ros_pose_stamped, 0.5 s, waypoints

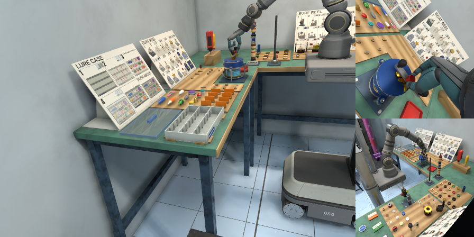R 533 25 951, -1 0 -100, 98 21 -1, 7, tips 13 26 104, 13 53 106, 5 38 53. Base. Camera 232 1420 1223, 41 -81 -42, -91 -40 -11
pose: {position: {x: 0.5330, y: 0.0251, z: 0.9506}, orientation: {x: -0.627, y: -0.779, z: 0.005, w: 0.003}}
gripper: {position: 0.0069}
thumb: {thumb_x: 0.0125, thumb_y: 0.0258, thumb_z: 0.1039}
index: {index_x: 0.0132, index_y: 0.0526, index_z: 0.1056}
middle: {middle_x: 0.0054, middle_y: 0.0380, middle_z: 0.0528}
base: {forward: 0.0000, left: 0.0000, turn_left: 0.000}

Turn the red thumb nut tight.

pose: {position: {x: 0.5331, y: 0.0266, z: 0.9518}, orientation: {x: -0.883, y: -0.470, z: 0.002, w: 0.002}}
gripper: {position: 0.0000}
thumb: {thumb_x: 0.0161, thumb_y: 0.0382, thumb_z: 0.1002}
index: {index_x: 0.0151, index_y: 0.0392, index_z: 0.1012}
middle: {middle_x: 0.0054, middle_y: 0.0382, middle_z: 0.0527}
